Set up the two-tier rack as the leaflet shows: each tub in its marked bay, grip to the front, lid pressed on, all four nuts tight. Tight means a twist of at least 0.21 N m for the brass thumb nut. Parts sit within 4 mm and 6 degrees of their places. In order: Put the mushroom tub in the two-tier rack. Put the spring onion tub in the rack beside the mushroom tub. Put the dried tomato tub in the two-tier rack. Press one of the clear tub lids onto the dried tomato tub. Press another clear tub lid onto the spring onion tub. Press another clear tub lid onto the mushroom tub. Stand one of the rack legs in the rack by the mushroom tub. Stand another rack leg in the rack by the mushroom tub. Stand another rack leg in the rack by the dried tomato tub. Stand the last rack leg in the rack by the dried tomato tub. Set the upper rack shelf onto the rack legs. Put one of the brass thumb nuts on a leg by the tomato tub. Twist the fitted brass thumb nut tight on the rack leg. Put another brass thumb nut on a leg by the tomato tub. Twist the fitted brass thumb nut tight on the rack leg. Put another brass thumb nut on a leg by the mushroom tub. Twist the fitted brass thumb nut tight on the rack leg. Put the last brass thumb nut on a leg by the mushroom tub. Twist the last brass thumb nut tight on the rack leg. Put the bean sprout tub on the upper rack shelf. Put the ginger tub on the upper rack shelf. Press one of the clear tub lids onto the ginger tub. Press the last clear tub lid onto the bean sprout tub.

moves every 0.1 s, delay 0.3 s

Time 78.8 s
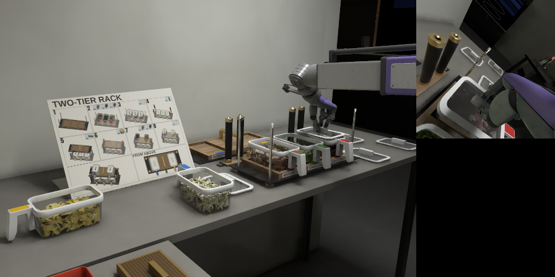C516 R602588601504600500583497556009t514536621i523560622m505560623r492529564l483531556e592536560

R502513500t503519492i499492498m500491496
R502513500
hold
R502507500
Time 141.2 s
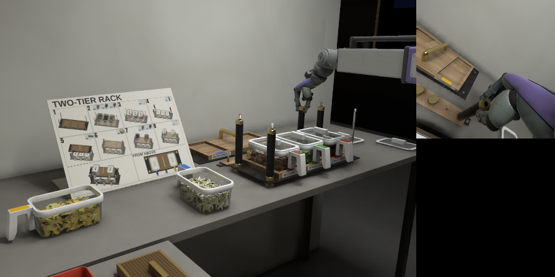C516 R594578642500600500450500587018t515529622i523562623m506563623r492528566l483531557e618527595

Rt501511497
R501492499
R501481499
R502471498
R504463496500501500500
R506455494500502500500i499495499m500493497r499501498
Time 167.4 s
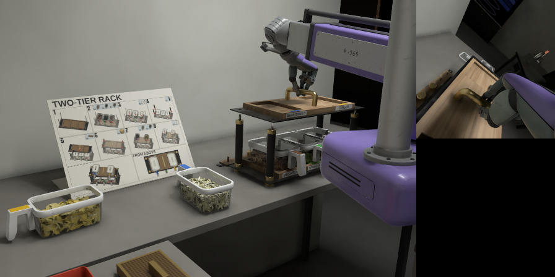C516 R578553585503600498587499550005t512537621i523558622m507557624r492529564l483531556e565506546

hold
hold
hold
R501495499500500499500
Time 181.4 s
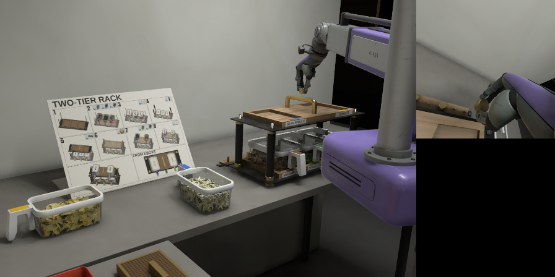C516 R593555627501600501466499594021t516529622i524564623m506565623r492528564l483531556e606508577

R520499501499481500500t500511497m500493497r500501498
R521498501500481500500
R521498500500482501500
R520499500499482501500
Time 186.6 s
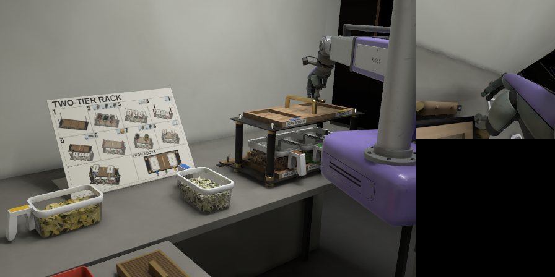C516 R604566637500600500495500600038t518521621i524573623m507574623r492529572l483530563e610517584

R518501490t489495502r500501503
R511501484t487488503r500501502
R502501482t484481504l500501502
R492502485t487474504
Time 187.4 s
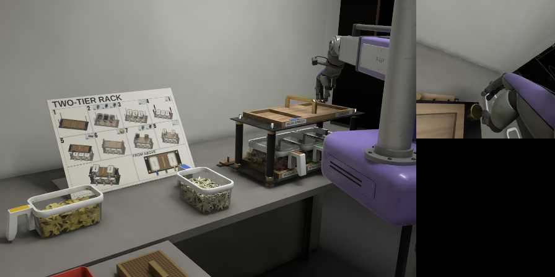C516 R609566632500600500495500600039t500520621i524574623m507574623r492532578l482532570e614517580

R496484507t512504501
R494488505t510511500
R492498503t506513499
R494507501t501512499
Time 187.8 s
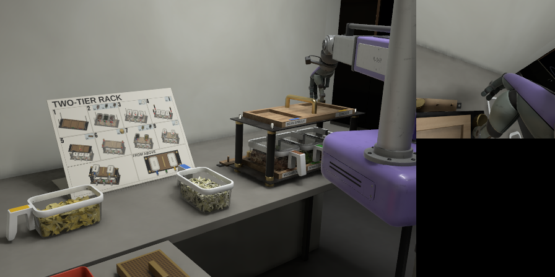C516 R605563636500600500495500600055t511504623i524574623m507574623r492532578l482532571e611514583

R499511500t499509499
R507509499
R514504500
R517500502
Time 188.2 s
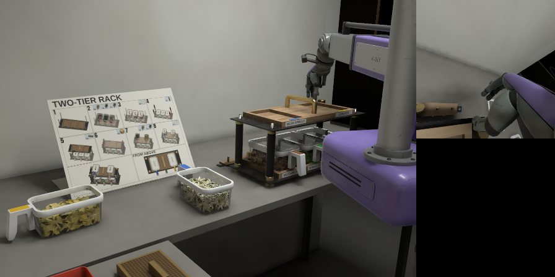C516 R603565637500600500495500600041t516518622i524574623m507574623r492532578l482532571e609516584

R519500503
R519500498t491500501
R518500491t486497501
R512500484t483491502
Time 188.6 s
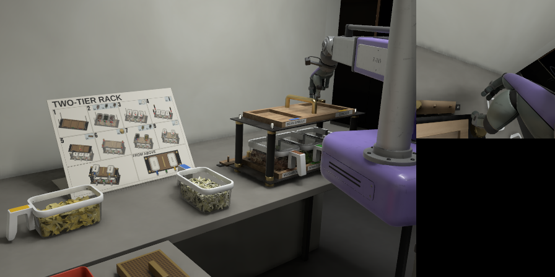C516 R607566638500600500495500600036t526523621i524574623m507574623r492532578l482532571e613517585

R503501481t483482503
R492502485t487475504
R484502492t495471505
R483501502t502478503
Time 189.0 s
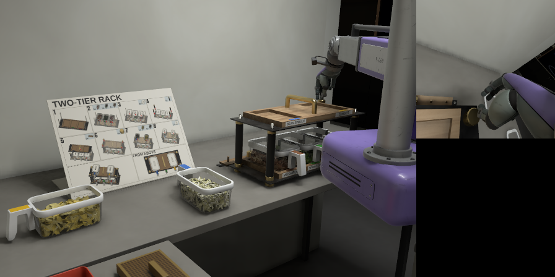C516 R612566634500600500495500600021t511538617i524574623m507574623r492532578l482532571e616516581

R487499510t508489502
R493491511t510498501
R496484508t511505501
R494488505t509512499
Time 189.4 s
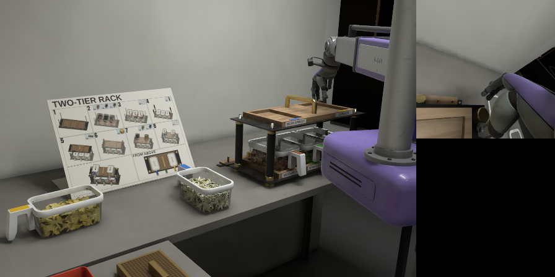C516 R606567634500600500495500600054t504505622i524574623m507574623r492532578l482532571e611517581

R492498503t505512499
R495507501t501510499
R500511500t499507500
R507509500
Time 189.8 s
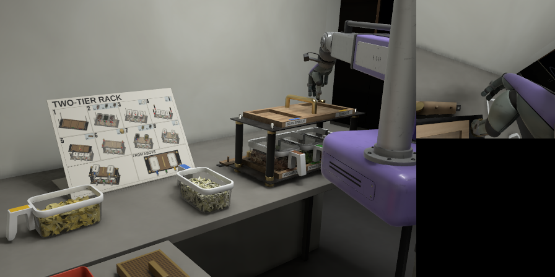C516 R603563637500600500495500600046t516513622i524574623m507574623r492532578l482532571e609514584

R513504500
R516500502
R519500503t495501499
R520500498
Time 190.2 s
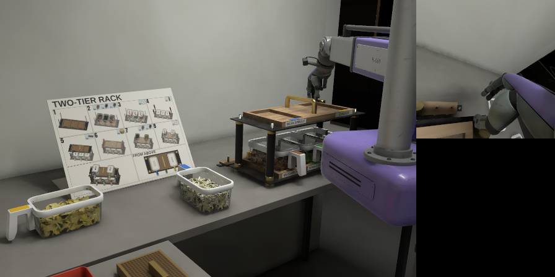C516 R605567637500600500495500600039t519520622i524574623m507574623r492532578l482532571e610517584

R519500491t486498500
R512500484t483491502
R502501481t483482503
R491502485t487476504
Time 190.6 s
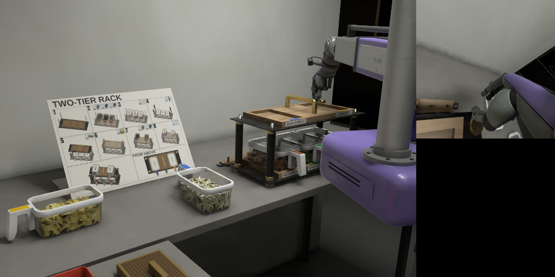C516 R610566637500600500496500600024t525535618i524574623m507574623r492532578l482532571e615517584

R484501492t495472505
R483501502t502478503
R487499510t508489502
R493491511t510498501
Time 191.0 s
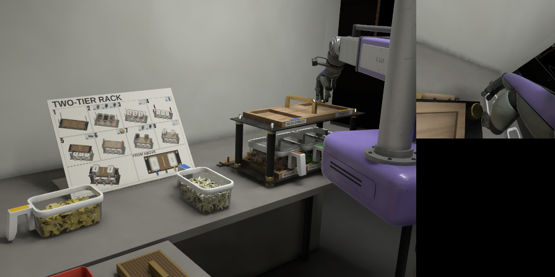C516 R609567632500600500495500600041t501518620i524574623m507574623r492532578l482532571e614517579

R496485508t512505501
R494488506t510512500
R492498503t505512499
R494507501t501510499
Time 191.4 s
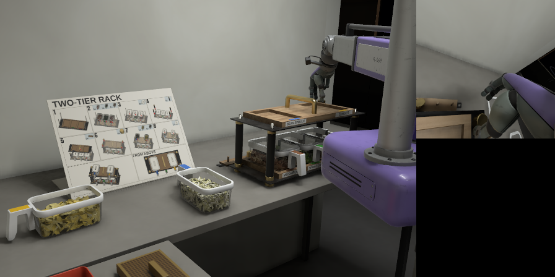C516 R605564636500600500495500600053t512506623i524574623m507574623r492532578l482532571e611515583

R499511500
R507509499t499504500
R514504500t499502500
R517500502
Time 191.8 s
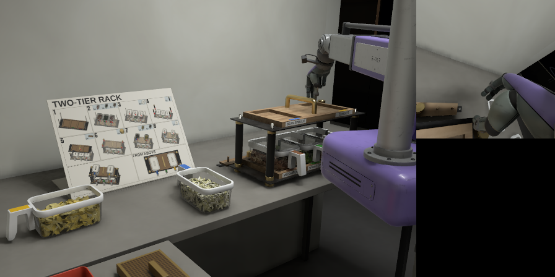C516 R603566637500600500495500600041t516518622i524574623m507574623r492532578l482532571e609516584

R519500503
R519500498t490500500
R519500491t486497501
R512500484t483491502
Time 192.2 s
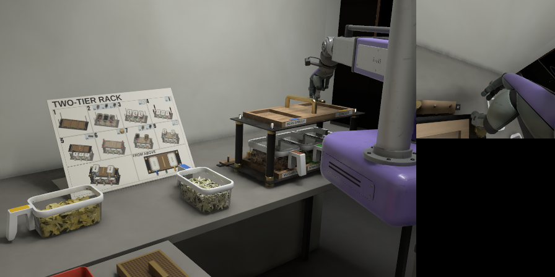C516 R607567638500600500495500600036t527523621i524574623m507574623r492532578l482532571e613517585

R503501481t483482504
R492502485t486475504
R485501492t494470505
R483501502t501475503
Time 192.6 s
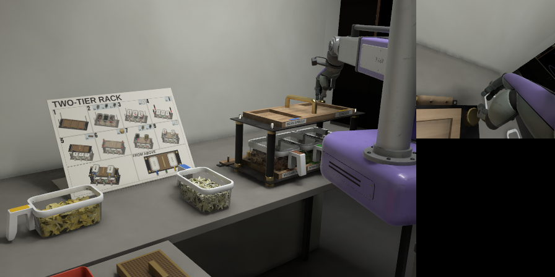C516 R612567634500600500495500600020t512539617i524574623m507574623r492532578l482532571e616517581

R487499510t507487502
R493491511t510497501
R498485505t512498500i500499500m500498500
R506488489501500499500t509510500l501500500
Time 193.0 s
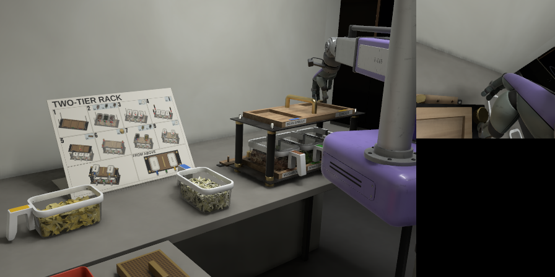C516 R606567634500600500495500600054t503505622i524574623m507574623r492532578l482532571e612517581

R514498475t504513499i499496500m500496499r500499497l501499498
R512506478501501499500t502515499m500496499r500499496l502499496
R505510490t501500500i500499500m500499500r499500500l500500501
R501507498t500498500i501500500r500500502
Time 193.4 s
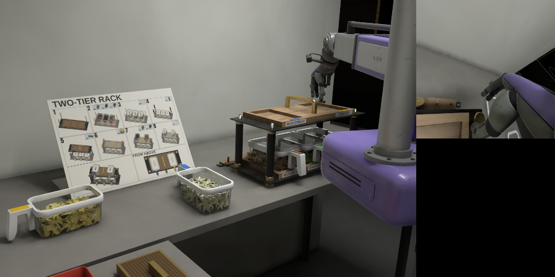C516 R608564631501600501495499600048t514510622i524573623m507572623r492531578l482532570e613515577

Rt500500501
R500500499t501505500
Rt501509500
Rt501503499i499498500m500498500r500500499l501500500
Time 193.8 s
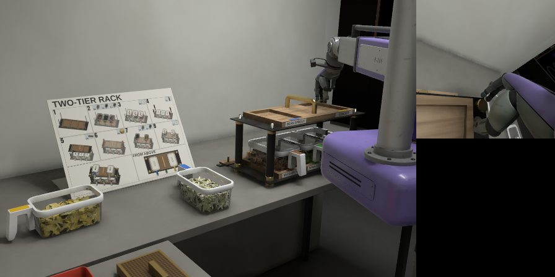C516 R609567628502600501495499600042t514514622i524571623m507571623r492531578l482532570e613517575

Rt501507498i499496499m500496499r500499497l501500498
R501500499500498500500t500501500i500499500m499500500r500500499l500501500
R501502499499495501500t500502500m499500500
R501503499499483502500t500509499i500496500m500497499r500500498l501500499
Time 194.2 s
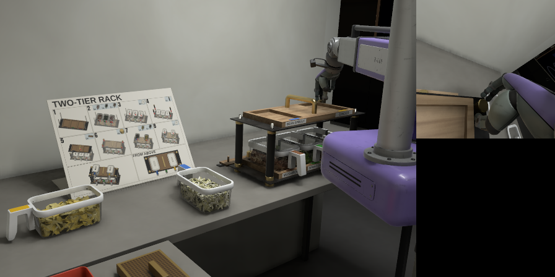C516 R609567628502600501495499600033t515521622i523570623m507569623r492531578l482532570e613517575

R501502499499465502500t499500500i500501500m500501500r500500501l501500501
R501500499499451501500t500503500i500498500m500498500
R501499499500446501500t500502501i500497500m500497501
R502498499501457501500i500497501m500497501
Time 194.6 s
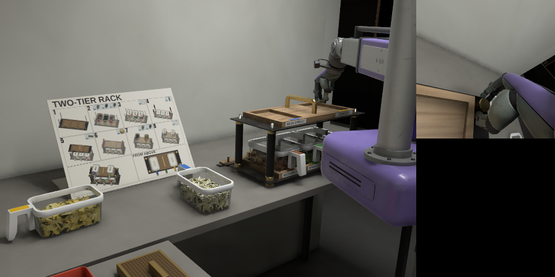C516 R609568628501600500470500595025t515527621i524567623m506568622r492531577l482532569e619518578

R502498499500478501500t500504500i500496500m500499500
R503498498499495501500t500502500i500499500m500498500
R503499497500502501500t501515495i499491498m500491497r500500497l500500498
R503499497500503500500t502526489i498484496m500484494r500499496l501499496
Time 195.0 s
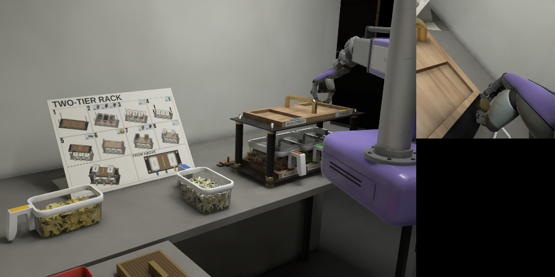C516 R609568628500600501423500564024t516528622i524567623m506567623r492531579l482532570e630518588

R503499497500503500500t504532484i497480494m499480491r500499496
R503498496500509500500r500499496l502499496
R502498496500521500500i496479494m499478490r500499496l502500496
R501498496500530499500t503529486m500477490r500499496l502500496
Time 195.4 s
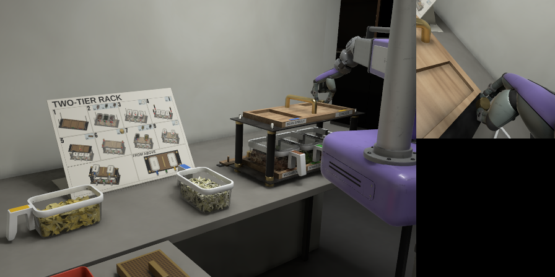C516 R610568628500600500425500566019t516532621i525566623m506567624r492530575l482531567e630518587

R501498496500533499500r500499496l501499496
R501498496500534500500m498476489r500499496l500499496
R500498497500534500500
R500498497500533499500t506528486r500499496l500500497
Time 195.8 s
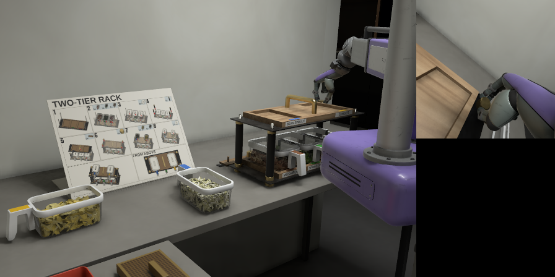C516 R609568627500600500454500589019t515533621i525566623m508568624r492529572l484531562e624518579

R500498497500533499500i496478493r500499496
R501498497500527499500
R501498497500514499500r500500497l500501499
R502498497500505499500
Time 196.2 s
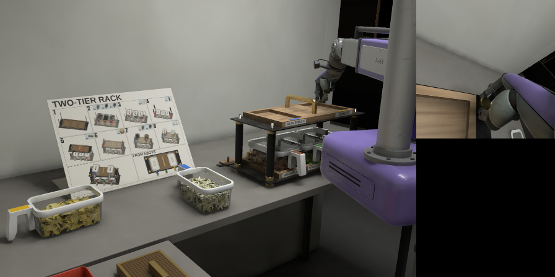C516 R609568627500600500500500600018t514534621i525566623m503567624r492528567l483530558e613518574

hold
Rr500501498
R502498497500500500500t505521491i497483496m501482493
R502498498t502507498i499494499m501494498r500500499
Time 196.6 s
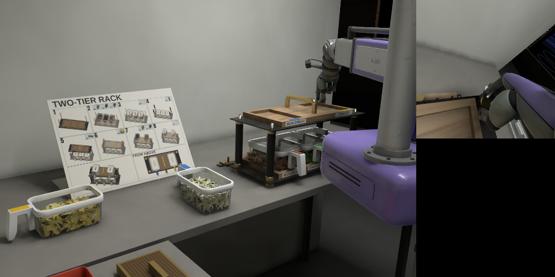C516 R609568627500600501512499599018t514534621i525566623m503567623r492528565l483531557e610518573

R502498500499499500500t500499500i500501500m500501500r500499501
R502498502499497500500
R502498503500493500500i499501500m500501500
R501499502500477500500t500501499m500501500
R501500500500460500500t500500499i500503500m500503500
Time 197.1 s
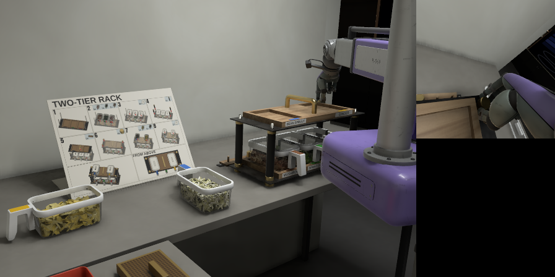C516 R609568627500600500510500599021t514532621i525568623m503568624r493528565l483531557e611518574

R502499500500449500500t500495499i500504499m500505499r500500503l500500504
R501498500500447501500t500498500i499495499m503496499r499504512l499501514
R501498501500455502500t500497501i499492499m503494499
R501498500500468502500t500498501i499496500m502495500
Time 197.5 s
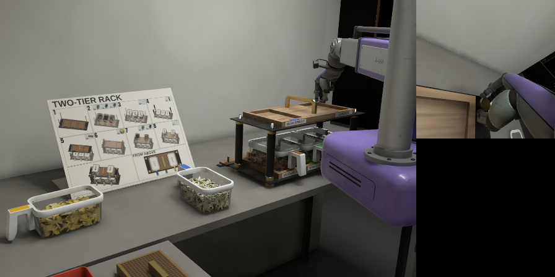C516 R609568628501600500471501596025t515529621i524570623m503570624r493528566l483531557e621518578

R501499499500483501500i500497500m501495500
R502499498500495500500i500502500m500495500
R503499497499501500500t501500500i500501500m500499500
R503499496499503500500t501510498i499496499m500496498r500499498l501500499
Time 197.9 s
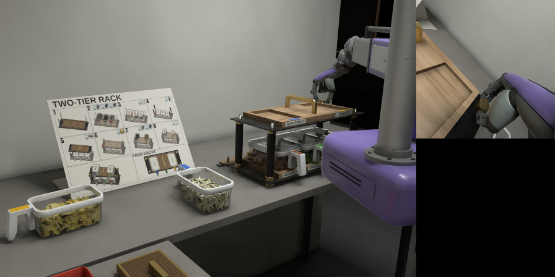C516 R609568628500600501424500565025t514526622i524566623m506566623r492532578l482532570e630518588

R503499496500503500500t503521493i498488497m499489495r500499496l501500497
R503499496500505500500t504531487i498481495m499481492l502499496
R502499496500515500500t504528487i498480495m499480491r500499496l502499496
R501499496500526500500i497479494m500478490r500499496l502499496
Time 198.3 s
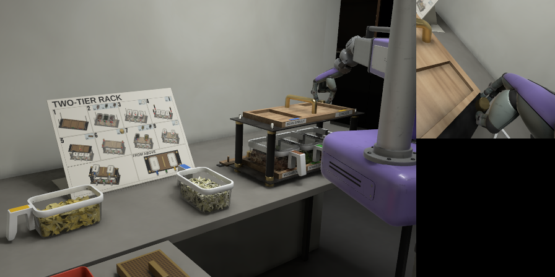C516 R610568628500600500425500566023t515529621i524568623m506568624r492532578l482532570e630518587

R501499496500532500500r500499496l501499496
R501499497500534500500r500499496l501499496
R501499497500534499500t509527487r500499496l501499496
R501499497500534499500t511527487m496476490r500499496l501500497
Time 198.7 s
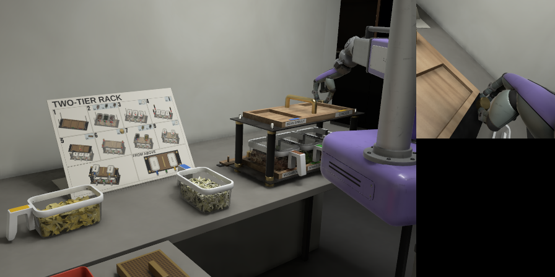C516 R609568627500600500443500582018t512533620i525565623m507568624r492530573l483531565e625518580

R501499497500534499500t512527487m496475489r500499496
R501499497500532499500t514527487r500499496l500501499
R502499497501522499500
Rt516527486m495474488r500500496l500501499
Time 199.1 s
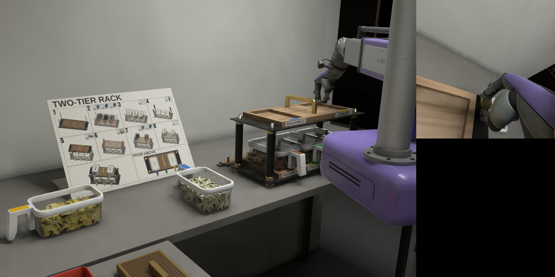C516 R609568627499600500487500599018t509534620i525565623m508569624r492529569l484530560e615518574

hold
hold
Rm506479491r499500497l500500499
R503498498499501500500t505514495i497490498m505489496r500500499
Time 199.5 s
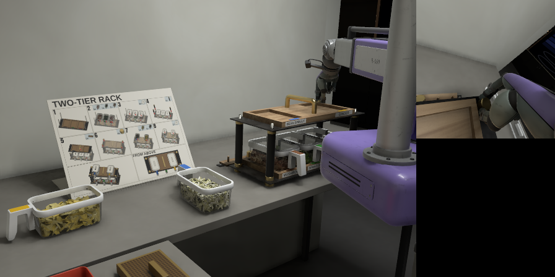C516 R608568627500600501511499599017t513534620i525563623m503569624r492529566l483530558e610518573

R503498500499500500500t499499500i499499500m500501500r500500501l500500501
R502499502500499500500i499499500m497500499l500500501
R503499503500497500500t499499500i499500500r500500501
R503499503500486500500m499501500
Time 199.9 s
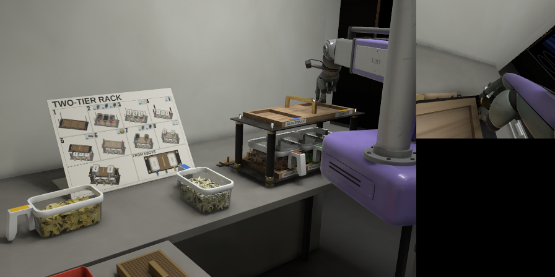C516 R609568627500600500511500599017t514535620i526566623m502567624r492529565l483531557e610518573

R502499501499469500500t500500499i499501499m499502500l501500501
R502499500500454500500t500497499i499505499m500505500r500500502l500500502
R502499501500447501500t500494500i499506499m503504500r499502505l500501505
R501499501500450501500t501497501i498498500m508496500r499503511l499502513
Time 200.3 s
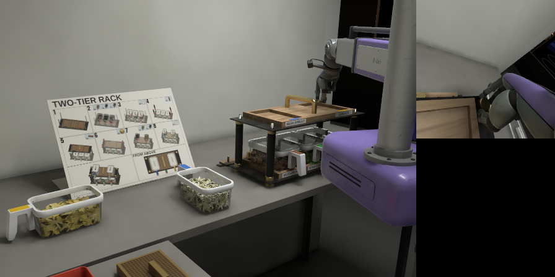C516 R609568628500600500496500600022t514530621i526566623m499567623r492529566l482531558e615518576

R501498500500461501500t501497502i499499501m507496500
R501498499500475501500i499499501m504496500
R502498498500490501500i500498500m501495500r500500502l500501503
R502499498500499501500t501499500i500494500m500495500
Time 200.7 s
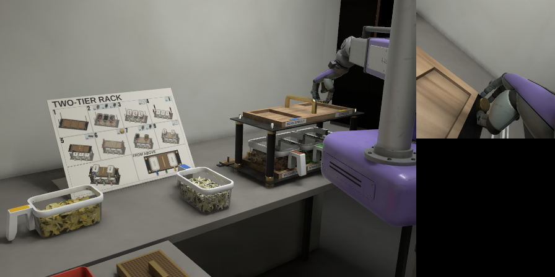C516 R609568628501600500433501574028t514526621i524569623m504569623r492531574l482531566e628518586

R502499497500502501500m500499500
R503499497500503500500t501502500i500499500m500497499
R503500497500503500500t501515496i499493498m500491496r500499497l501500498
R503500497500509500500t503528490i498486496m499483493r500499496l501499496
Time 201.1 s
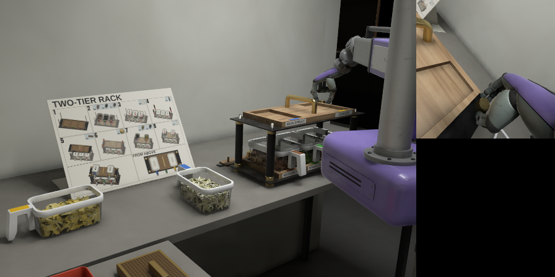C516 R609568628500600501424500564027t515525622i524567623m506567624r491531578l482532571e630518587

R502500497500521500500t504533485i497480494m499478491r500499496l502499496
R501499496500530500500r500499496l502499496
R501499496500533500500t506527487m499478490r500499496l502500496
R501499497500534499500i497483495m499476489r500499496l501499496
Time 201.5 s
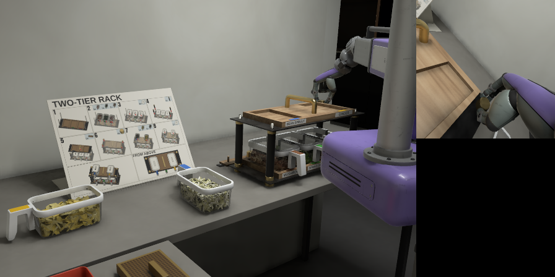C516 R610568627500600500431499572019t515533620i525566623m506568624r492531576l482532568e628518583

R502499498500535499500t510526487r500499496l501499496
R502499498500535499500t512526487i497485495m499474488r500499496l501499496
R503499498500534499500
R502498497500527499500t515526487m494472487r500499496l500500497
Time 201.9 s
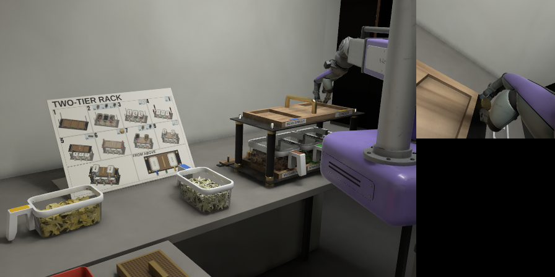C516 R608568627500600500470500595017t509534620i525563622m508570624r492530572l483531563e618518575

R503498497500515499500t518526487i495487496r500499496
hold
Rt521527486m492471486r500500497l500501499
hold
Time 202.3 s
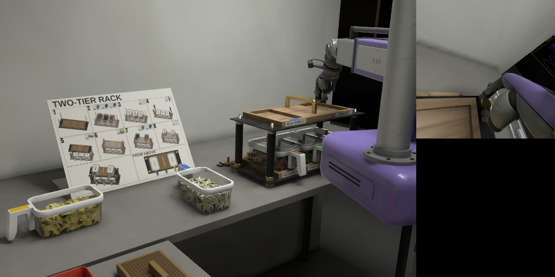C516 R608568627500600500509500600016t506535619i526561622m513570624r492528568l484530559e610518573

Rt515521491i497489497m493475490
R504499499500501500500t505507498i499496499m502491497r500500501l500500501
R503499500500500500500t497500500i500498500m510502501l500499501
R502499502500498500500t497499499i499499499m507503500
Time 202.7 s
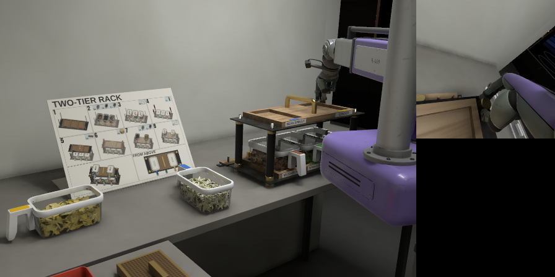C516 R608568627500600500511500599017t509535619i525564623m504569624r492528566l483531557e610518573

R502499503500494500500i499499499m504502500
R502499502499478500500t499500499i499500499m502502499
R502499500499460500500t499499499i499502500m502504499
R502499500500449500500t502494500i499506500m500504499r500500503l500500502
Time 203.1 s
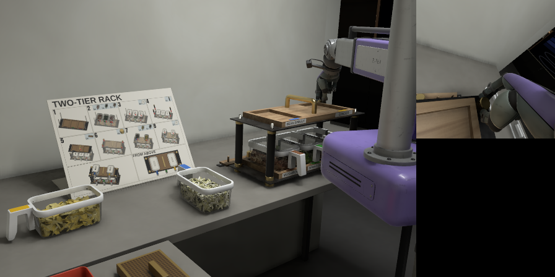C516 R609568627500600500508500600021t507532620i526565623m512571624r492528567l483530558e611518574

R501498500501449501500t509496502i498505500m493494499r499503511l499502513
R501498501501464502500t509496503i498503501
R501498500500481501500t506497502i499503501m495493500
R501499498i499503501m499495500
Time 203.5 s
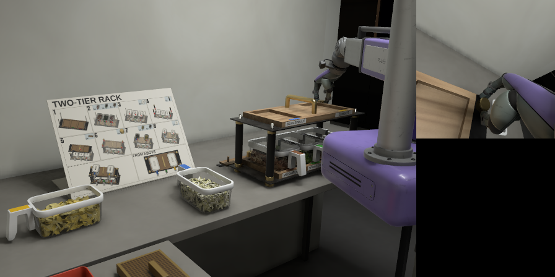C516 R609568628501600500453501588029t507528619i525569622m513575623r492528568l483530559e625518581

R502499497500500501500i500503500m500495500
R502499497500503501500t500501500i500499500m500499500
R502499497500503500500t501514496i499489498m500493497r500500498l501500499
R503499497500503500500t503527491i498482497m499486494r500499496l501500497
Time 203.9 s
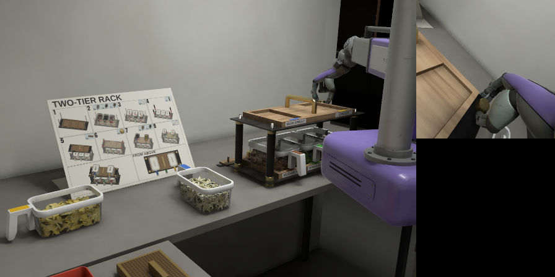C516 R609568628501600500432500573030t515524622i524573623m506567623r491531578l482532570e628518584

R503499497500504500500t504533485i498480495m499480491l502499496
R502499497500513500500t504527487r500499496l502499496
R501499497500523500500i498481495m499478491r500499496l502500496
R501499497500528500500t505526488r500499496l501500496
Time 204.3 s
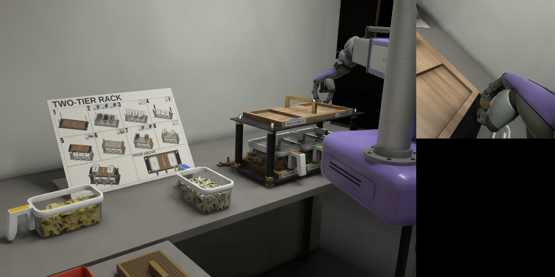C516 R610568627500600500435499576020t515533620i523567623m506568623r491531576l482532568e628518583

R501499497500529499500m499477490r500499496l501499496
R501499498500529499500t509526487i496484495m499476489r500499496l500499496
R502499498500529499500t511527487m498475489r500499496
R502499497500529499500r500499496l500500498
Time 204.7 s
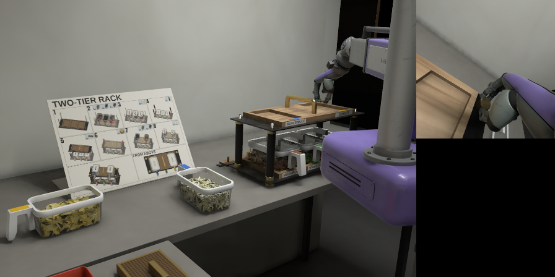C516 R609568627499600500462499592018t511534620i525565623m506569624r491530572l484531563e621518577

R502498497500528499500t513527487r500499496l501501498
R502498498500519499500
Rt516525487i496483495r500500496l500501499
hold
